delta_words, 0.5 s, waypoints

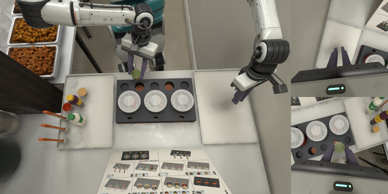R -53 653 312, -15 94 -31, -92 -1 40, 45. L 366 639 185, 11 97 -23, -90 0 -44, 16. Camera 807, -2 96 30, 100 2 0

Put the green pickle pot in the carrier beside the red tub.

R right 190 down 50 near 14 ccw 32 tipright 1 close 3 L right 0
